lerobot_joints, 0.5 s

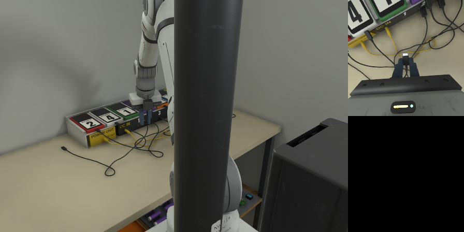R joints 23 37 98 1 35 -7, 614 -229 100, 17 -6 -98, -30 -96 0, 15. Torso joints 544. Base. Camera -245 320 600, 70 -57 -43, -63 -78 0
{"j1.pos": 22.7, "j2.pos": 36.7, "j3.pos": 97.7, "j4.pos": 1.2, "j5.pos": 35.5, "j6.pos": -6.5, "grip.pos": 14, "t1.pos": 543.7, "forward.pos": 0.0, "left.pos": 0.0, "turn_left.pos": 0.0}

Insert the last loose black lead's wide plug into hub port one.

{"j1.pos": 25.6, "j2.pos": 48.6, "j3.pos": 82.2, "j4.pos": 5.9, "j5.pos": 39.7, "j6.pos": -27.1, "grip.pos": 0, "t1.pos": 543.7, "forward.pos": 0.0, "left.pos": 0.0, "turn_left.pos": 0.0}
